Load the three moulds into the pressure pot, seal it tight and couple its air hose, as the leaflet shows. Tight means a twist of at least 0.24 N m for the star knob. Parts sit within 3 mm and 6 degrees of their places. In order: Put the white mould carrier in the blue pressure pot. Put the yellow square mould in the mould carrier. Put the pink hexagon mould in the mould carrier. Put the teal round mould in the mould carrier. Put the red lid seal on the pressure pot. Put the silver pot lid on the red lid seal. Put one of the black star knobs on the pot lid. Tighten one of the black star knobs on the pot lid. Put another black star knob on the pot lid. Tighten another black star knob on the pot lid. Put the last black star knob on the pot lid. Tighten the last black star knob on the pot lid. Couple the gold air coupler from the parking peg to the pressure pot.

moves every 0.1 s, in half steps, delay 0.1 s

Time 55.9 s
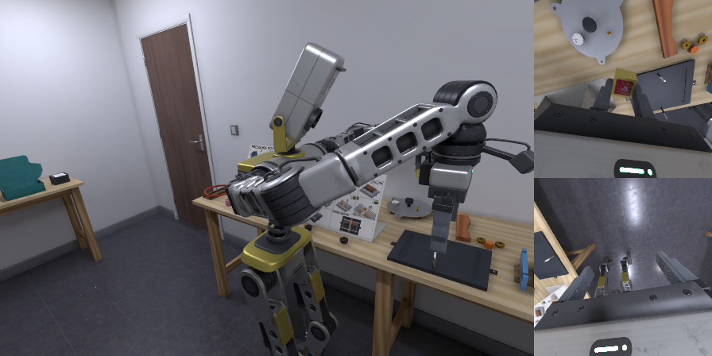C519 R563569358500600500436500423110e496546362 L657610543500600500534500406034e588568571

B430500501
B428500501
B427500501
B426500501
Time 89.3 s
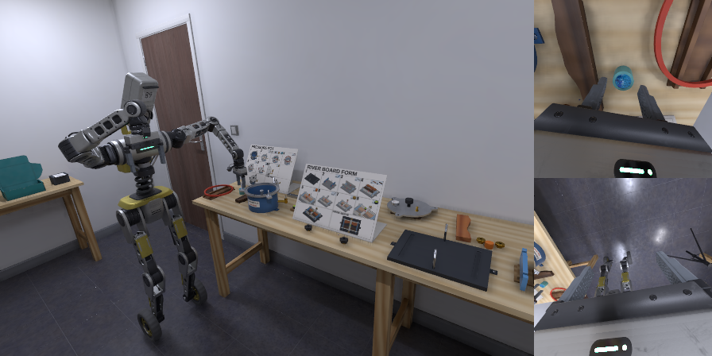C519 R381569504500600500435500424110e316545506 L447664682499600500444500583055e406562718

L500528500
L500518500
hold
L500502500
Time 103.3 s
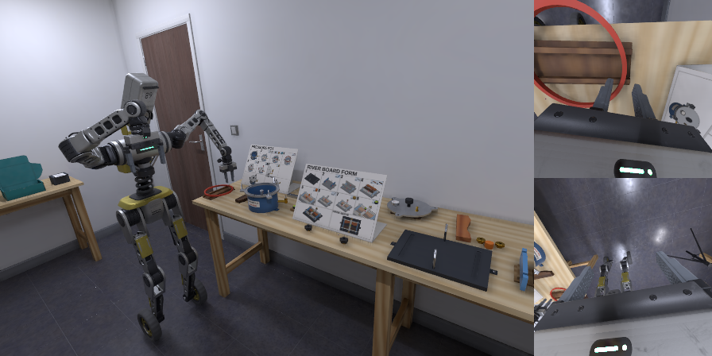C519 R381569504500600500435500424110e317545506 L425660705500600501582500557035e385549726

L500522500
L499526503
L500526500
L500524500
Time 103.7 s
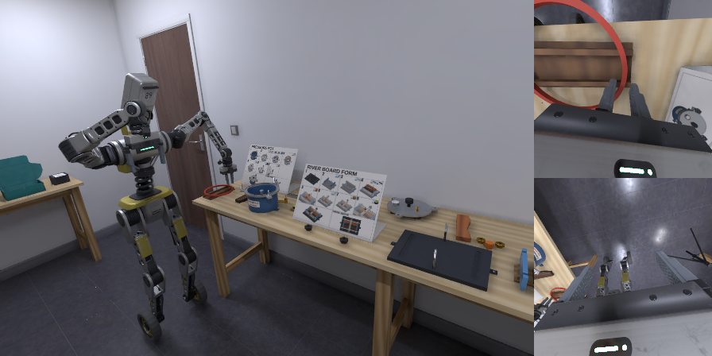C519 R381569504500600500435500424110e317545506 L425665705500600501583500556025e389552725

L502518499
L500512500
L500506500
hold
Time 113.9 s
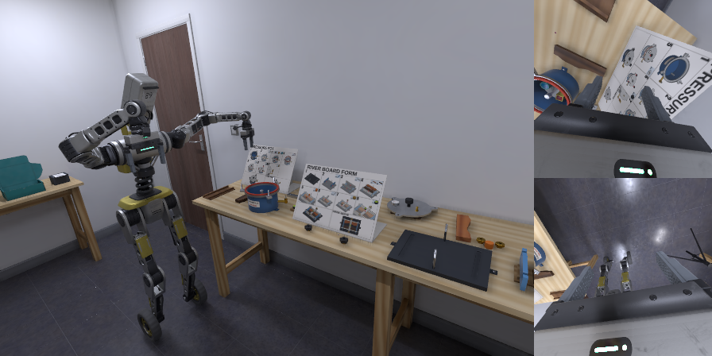C519 R381569504500600500435500424110e317545506 L463606715500600500546500589070e391551724

L491494533501506502500e490502506
L495496516503504501500
hold
hold
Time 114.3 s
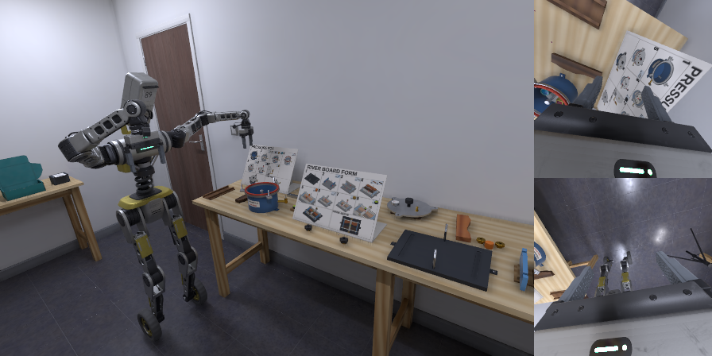C519 R381568505500600500435500424110e316545506 L462605720500600500550500587070e390551725

L500500500
B501500500
B505500500
B511500501
B520500502
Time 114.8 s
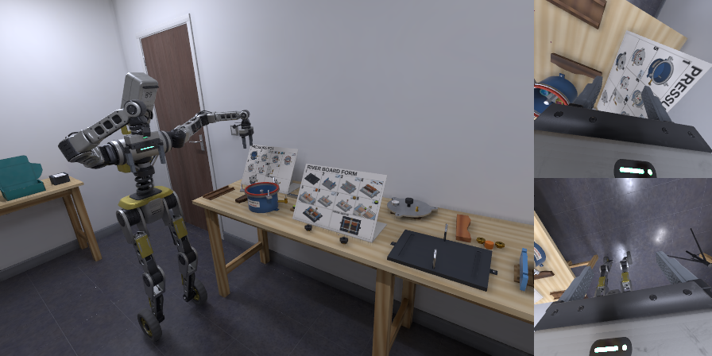C519 R382568504500600500435500424110e318545505 L462605719500600501549500587070e391551723

B528500502
B536500502
B543500502
B549500503
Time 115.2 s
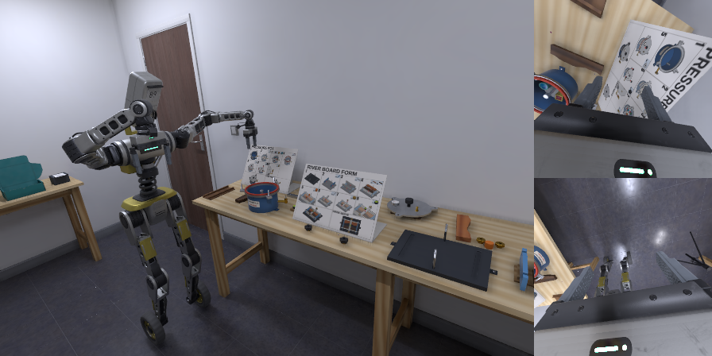C519 R391568497500600500436500423110e326545498 L470605713500600501549500587070e399551717

B554500504
B559500504
B563501504
B567501504
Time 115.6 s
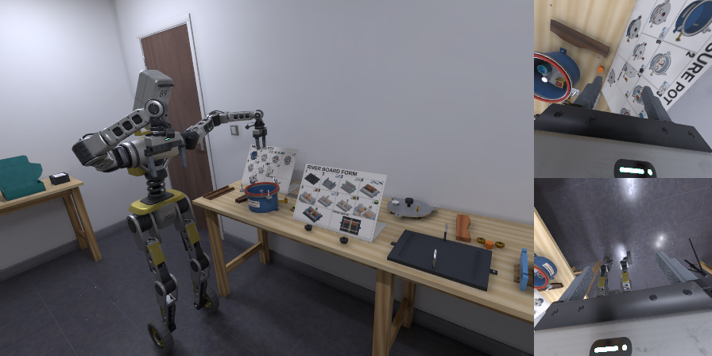C519 R411568483500600500437500423110e346545483 L487605699500600501548500588070e416551703

B569500505
B570500505
B570500505
B569500505
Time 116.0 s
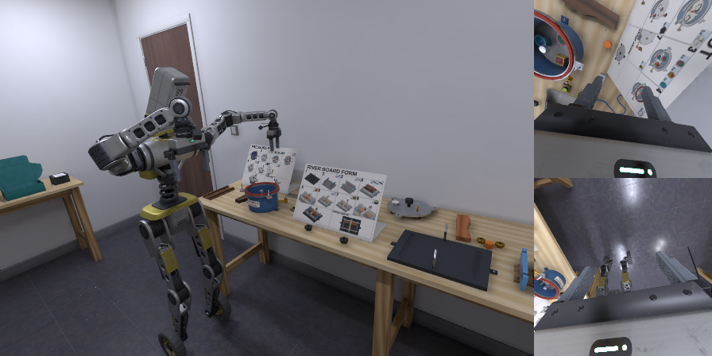C519 R439569462500600500438500422110e377545460 L512605680500600501547500588070e443551681

B568500504
B565501504
B561501504
B557500504
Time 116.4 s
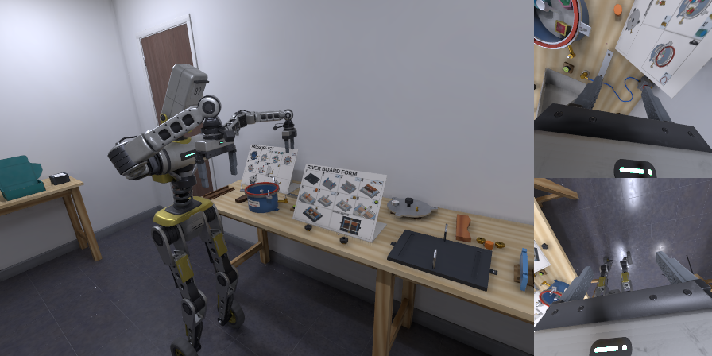C519 R464569445500600500439500421110e402545442 L535605664499600501545500589070e465551664

B552500503
B546500503
B539500503
B532500502
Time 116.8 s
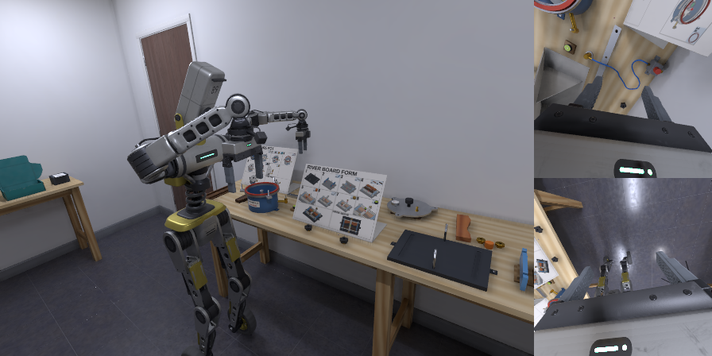C519 R483569433500600500440500420110e419545430 L551605652499600501544500590070e480551652

B524500502
B517500501
B508500501
B504500500
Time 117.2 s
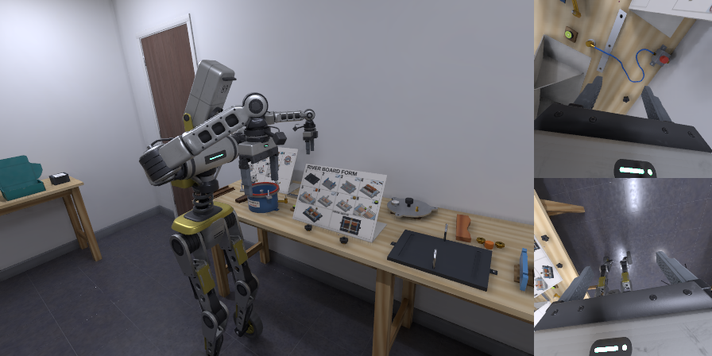C519 R491569427500600500440500420110e426545425 L558605647499600501544500590070e486551648

B508500499
B517500499
L505500497500500500500 B526500499
B534500498
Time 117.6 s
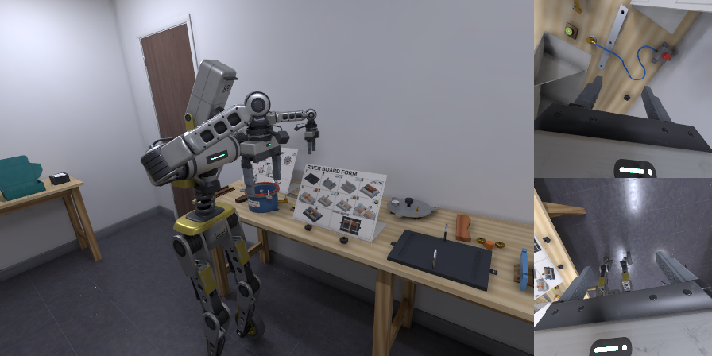C519 R494568425500600500440500420110e431545421 L562605644500600501544500590070e492551644

L500500500 B541500497
B547500497
B553500497
B558500497
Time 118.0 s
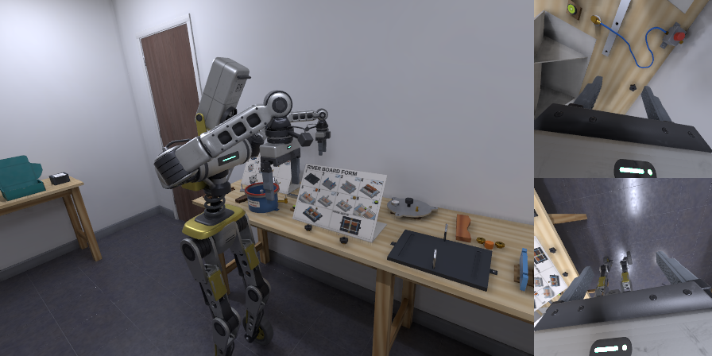C519 R508568413500600500439500420110e446545409 L578605632500600500545500589070e508551631

B562500497
B565500496
B568499496
B570499496
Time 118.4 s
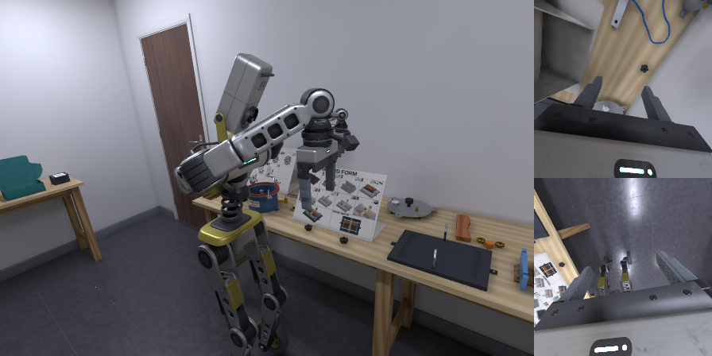C519 R529568395500600500439500421110e467545392 L601605614500600500546500589070e532551613

B570500496
B569500496
B567500496
B565500496
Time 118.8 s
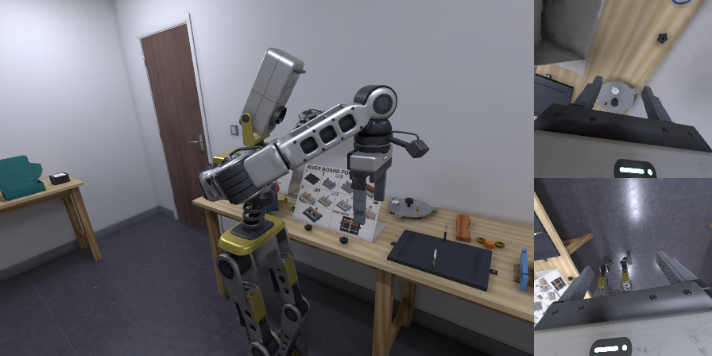C519 R552569375500600500438500422110e490545373 L627605593500600501547500588070e557551593

B561500497
L500500500 B556500497
B551500497
B545500497
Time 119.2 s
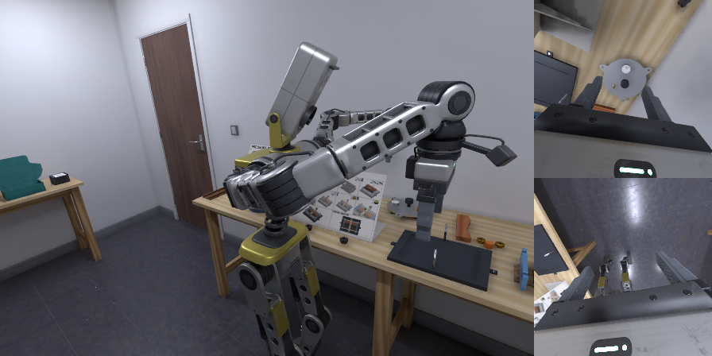C519 R572569358500600500437500423110e508545357 L648605575500600501548500588070e578551577

B539500498
B531500498
B523500499
B515500499
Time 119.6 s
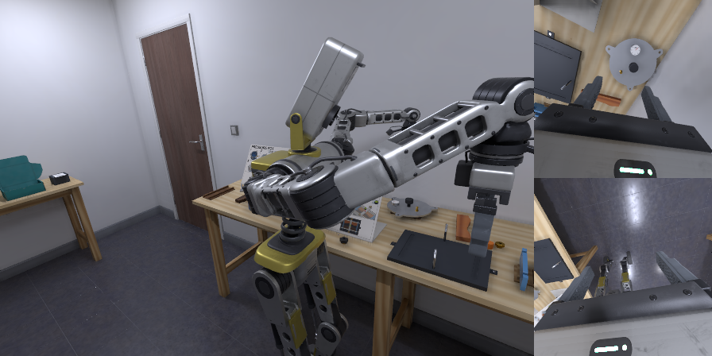C519 R583569348500600500436500423110e519545348 L661605564500600501548500587070e590551568

B507500500
hold
hold
hold
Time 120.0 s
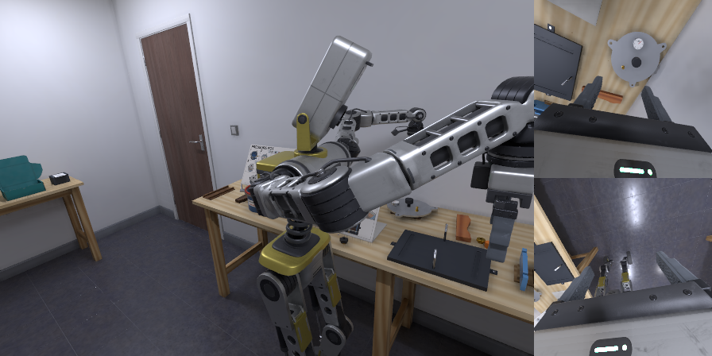C519 R585569346500600500436500423110e520545347 L663605562500600501548500587070e591551567

hold
L505512504500500500490
L506526510
L509542516
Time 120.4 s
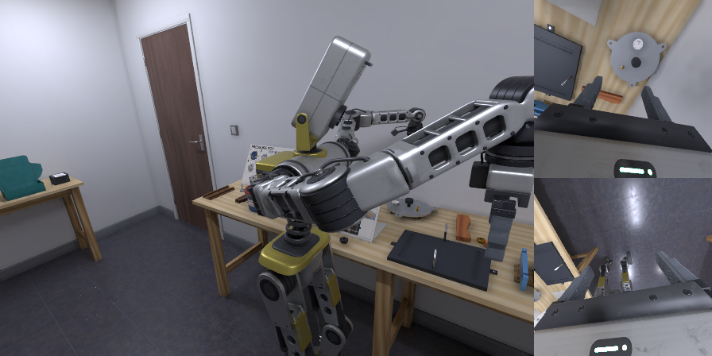C519 R585569346500600500436500423110e520545347 L664607563500600501549500587070e592552566

L514554520
L517562522
L518564524
L517564522
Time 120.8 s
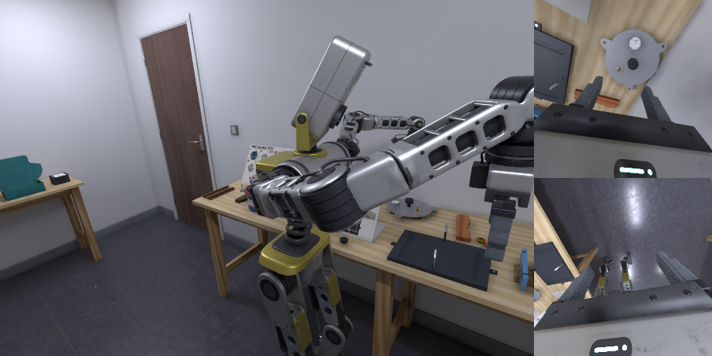C519 R585569346500600500436500423110e520545347 L667619567500600500548500587060e596555565

L514562522
L512562521
L510562517
L507564512
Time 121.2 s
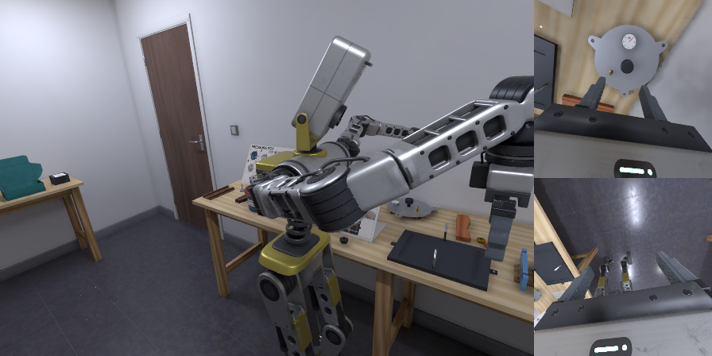C519 R585569346500600500436500423110e520545347 L670633572500600500548500587060e601559563

L507564508
L505558504500502500500
L501550502
L501540502
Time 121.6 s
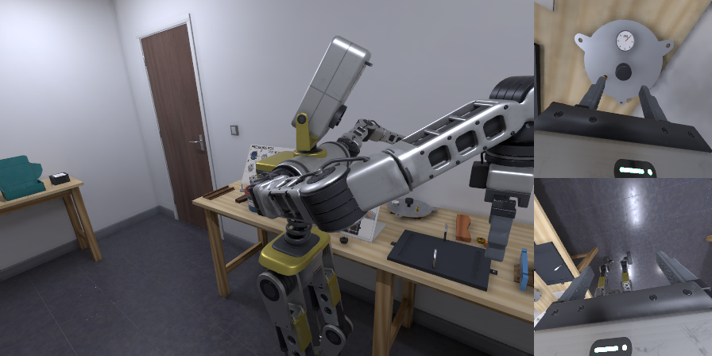C519 R585569346500600500436500423110e520545347 L671646574499600500549500587060e606563561

L503528501
L502514499
hold
hold
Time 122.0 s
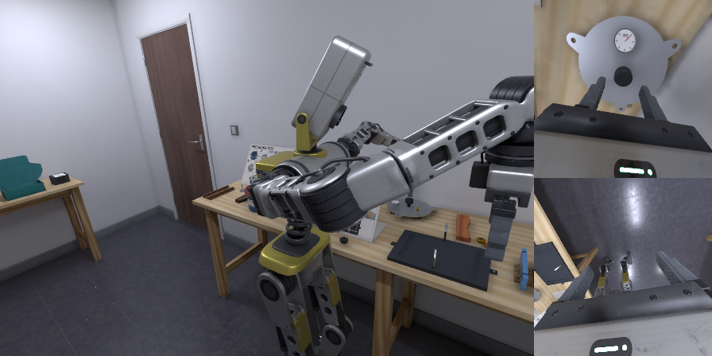C519 R585569346500600500436500423110e520545347 L671651574499600500549500587060e608565560

hold
hold
hold
L498500501
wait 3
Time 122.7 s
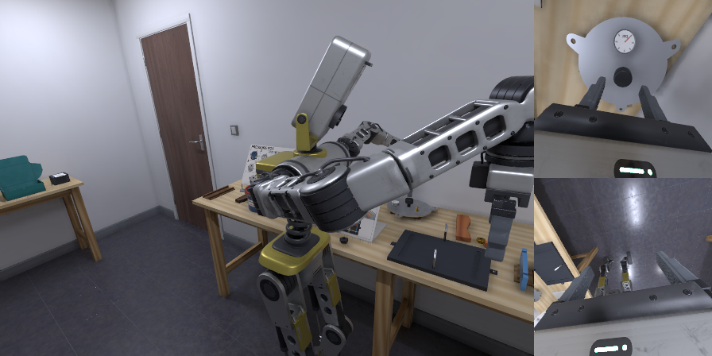C519 R585569346500600500436500423110e520545347 L671651574500600500549500587060e607564560

L498506501500500500490
L497514499
L500526500
L501532502
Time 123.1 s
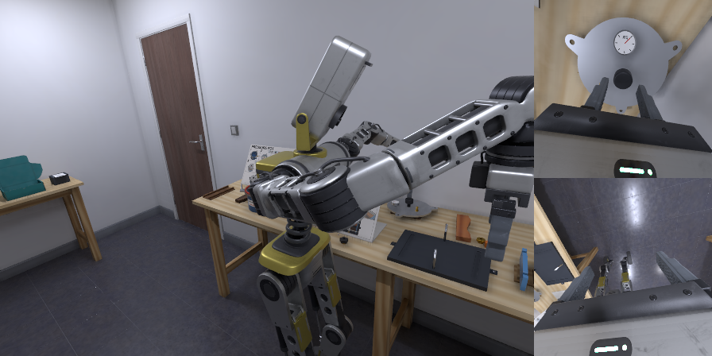C519 R585569346500600500436500423110e520545347 L671653574500600500549500587050e608565560

L500536500
L500534500
L500530500
L500526500
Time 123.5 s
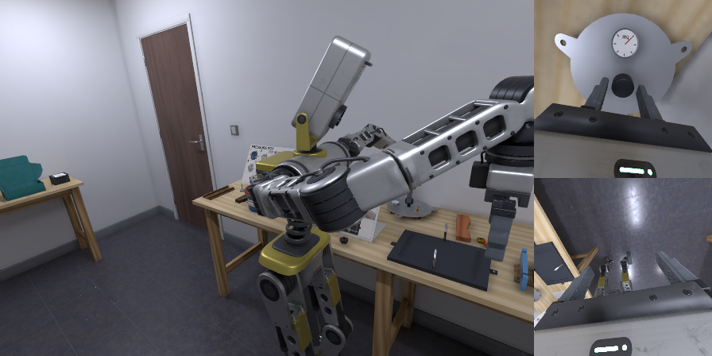C519 R585569346500600500436500423110e520545347 L671661574499600500549500587050e612569557

L500520500
L500512500
L500506500
hold
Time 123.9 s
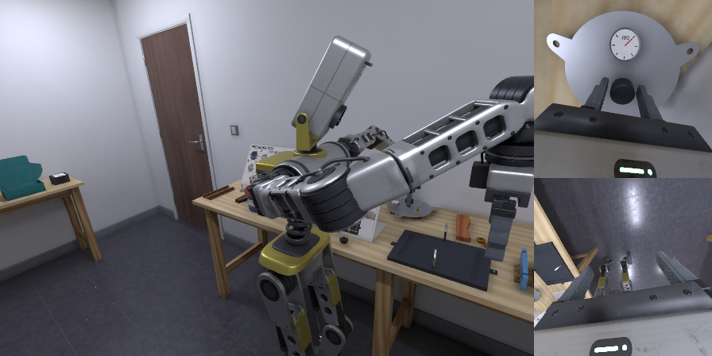C519 R585569346500600500436500423110e520545347 L671664574499600500549500587050e613570556

hold
hold
L500500500500500500460
L500500500500500500460
L500500500500500500463
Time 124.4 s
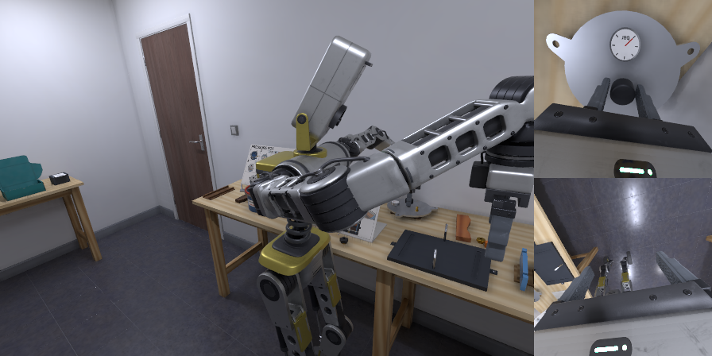C519 R585569346500600500436500423110e520545347 L671665574499600500549500587037e613570556

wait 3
L500488500
L499474498
L498452497
L493436492499498498500
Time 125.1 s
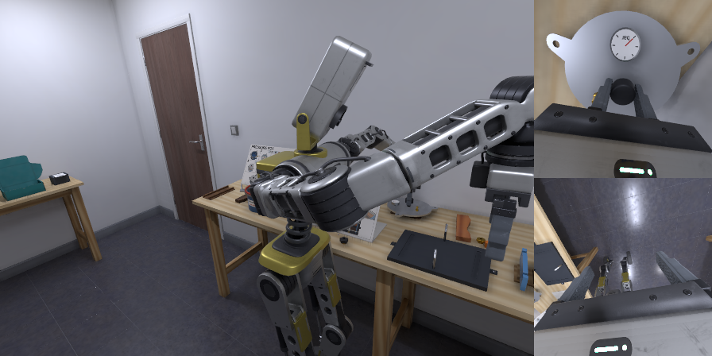C519 R585569346500600500436500423110e520545347 L670662574499600500549500587037e611568558

L494430490499492498500e462474526
L495436487500486500500
L495444482500478500500
L490450478500474500500
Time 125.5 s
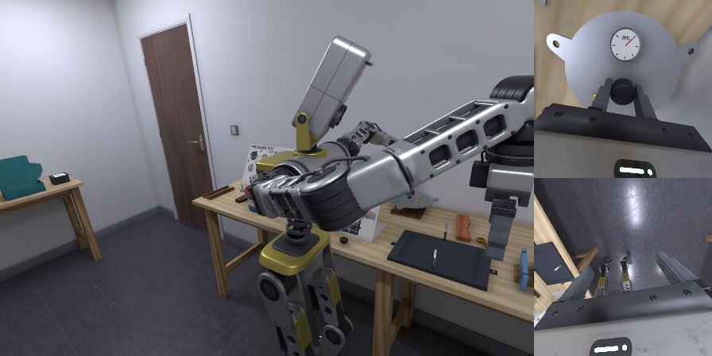C519 R585568346500600500436500423110e520545347 L669650572500600500544500590037e605564562

L491452475499474498500
L491452475499474498500
L493454476500474500500
L492454474500474500500
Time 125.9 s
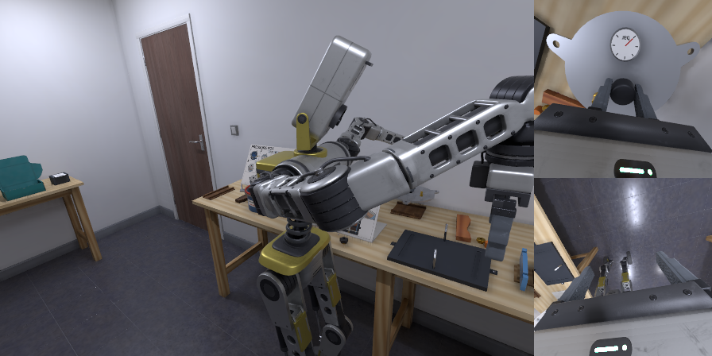C519 R585568346500600500436500423110e520545347 L667640566500600500523500597037e599558564

L492454474500474500500
L492454477498474501500
L492454477498474501500
L491452475500474500500
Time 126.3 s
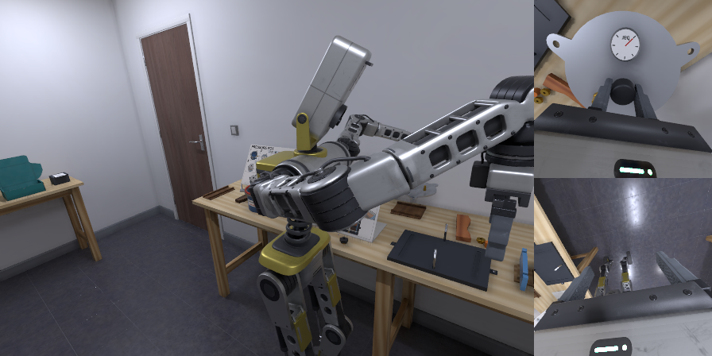C519 R585569346500600500436500423110e520545347 L666631561499600500502500600037e596555565

L491452475500476500500
L492452474499476498500
L493450476499474498500
L494448473500474500500
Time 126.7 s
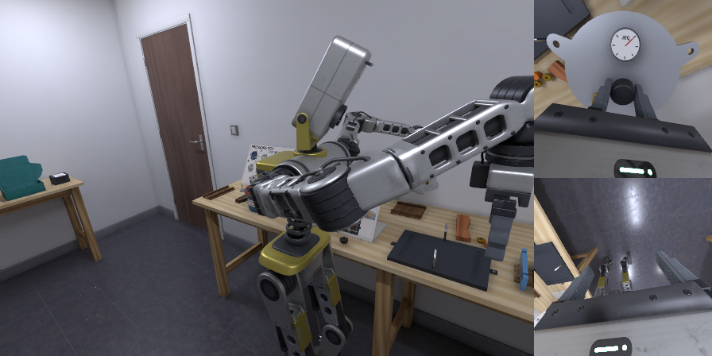C519 R585569346500600500436500423110e520545347 L664623557500600500485500599037e594553566

L493448472500474500500
L492448473500474500500
L492448474500474500500e496498500
L495448475500474500500
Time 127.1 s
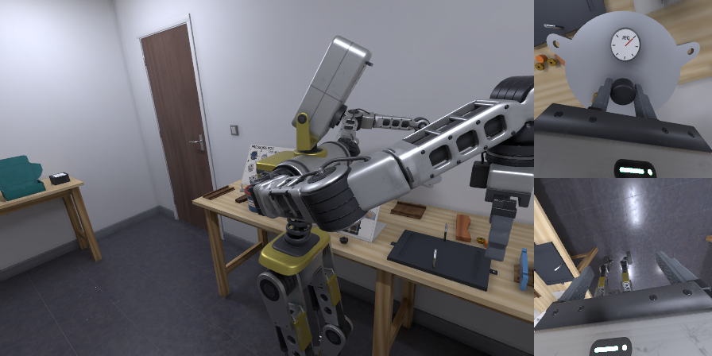C519 R585569346500600500436500423110e520545347 L663612550499600500463499593037e593550566

L497446474499474498500
L494446473499476498500
L492452474500478500500
L493458479500480500500
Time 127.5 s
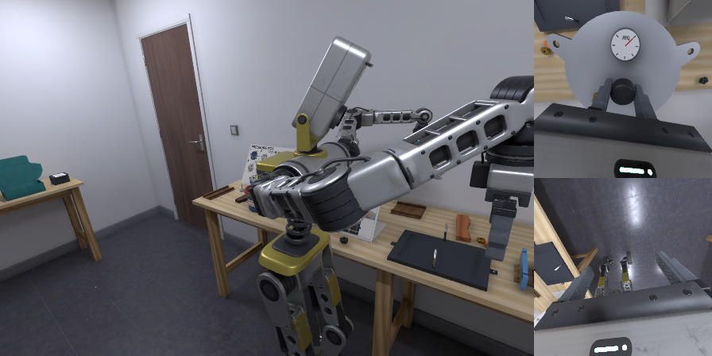C519 R585568346500600500436500423110e520545347 L662603545500600500447500585037e593549565

L496468484500484500500
L497476490500490500500
L499484494
hold
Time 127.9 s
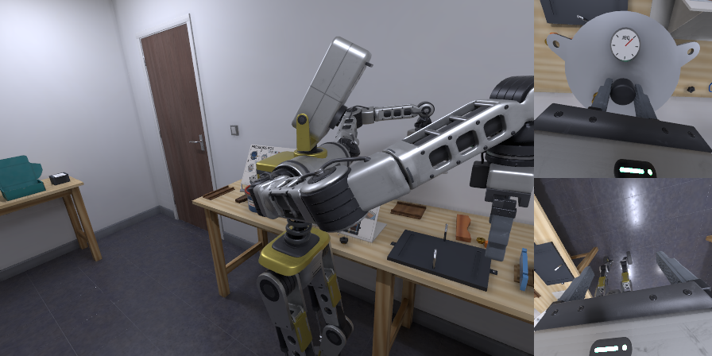C519 R585569346500600500436500423110e520545347 L661596542500600501437499577037e593548565

L499494498
hold
hold
hold
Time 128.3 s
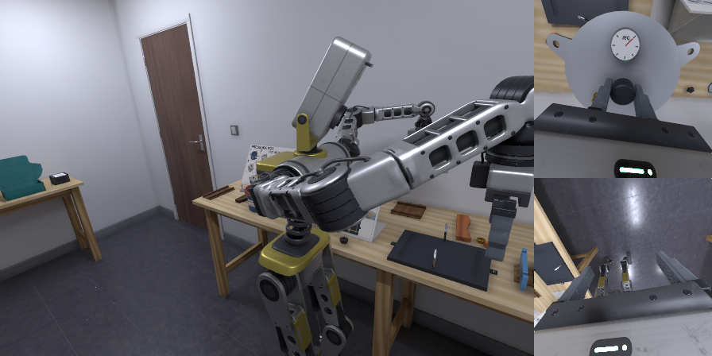C519 R585569346500600500436500423110e520545347 L661596542500600500437499578037e593548565

L497492499
hold
L497492499
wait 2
B497500500
B491500501
B481500501
B471500502
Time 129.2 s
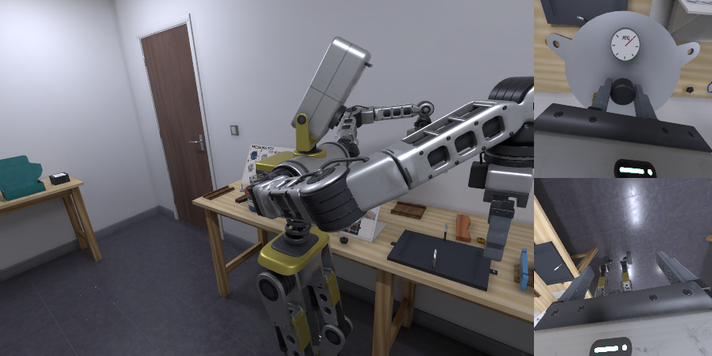C519 R584569348500600500436500423110e517545350 L659596543500600501437499577037e590548567

B461500502
B454500503
B447500503
B441500503
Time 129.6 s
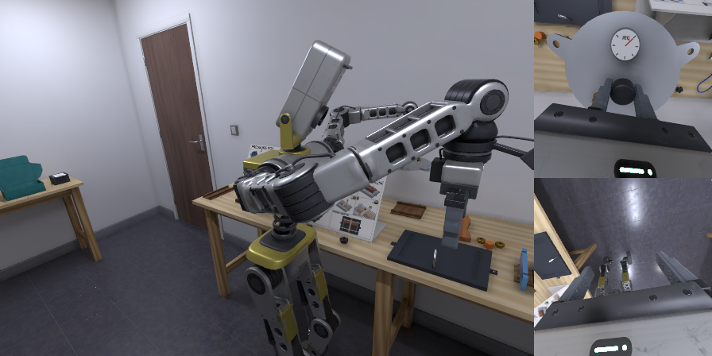C519 R571569359500600500437500422110e503545362 L645596556500600500436499577037e574548580

B437500503
B434499504
B432499504
B432500504
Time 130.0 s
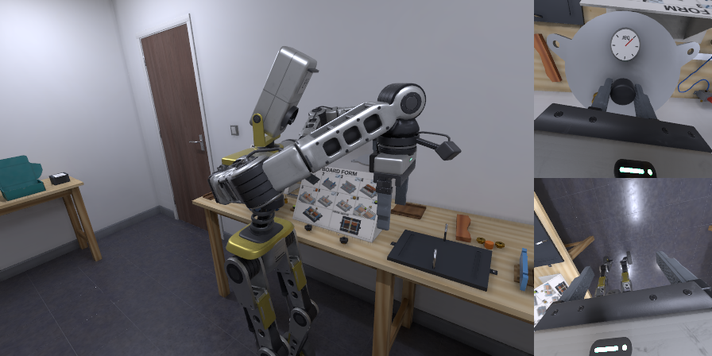C519 R550569378500600500438500422110e482545380 L622596575500600500435499576037e550548599

B434500504
B437500504
B442500503
B447500503
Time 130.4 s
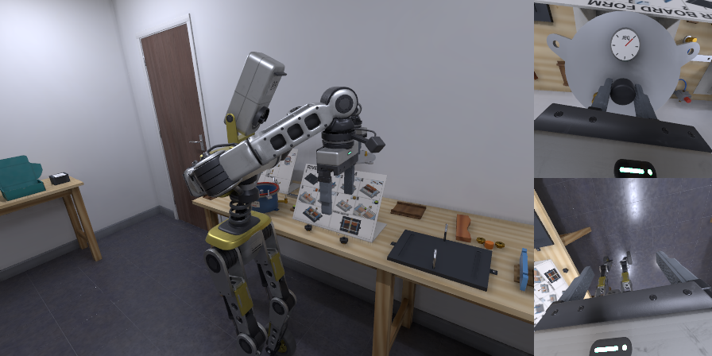C519 R531568394500600500439500421110e466545393 L601596592500600500435500576037e532548613

B454500503
B462500502
B471500502
B480500501
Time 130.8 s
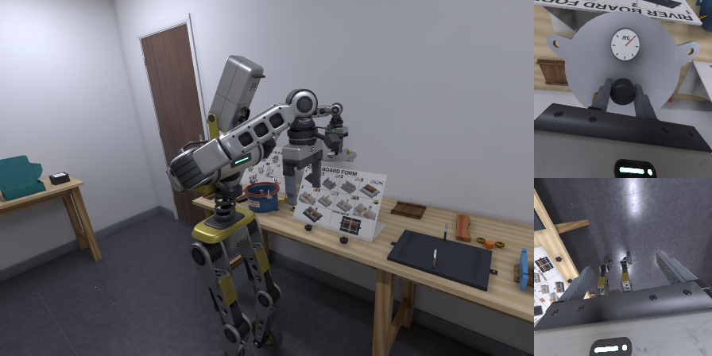C519 R515568408500600500439500421110e450545406 L584596606500600500434500575037e515548626

B490500501
B495500500
B491500499
B481500498
